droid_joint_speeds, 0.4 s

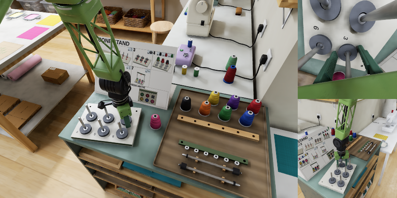R joints -6 57 110 1 12 -135, 806 82 27, 0 0 -100, 64 77 0, 60. Torso joints 855. Camera 435 -260 683, 60 34 -73, 44 -90 -6

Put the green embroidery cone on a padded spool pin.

[0.00, -0.05, 0.01, 0.00, 0.03, 0.00, 0.42, 0.000]
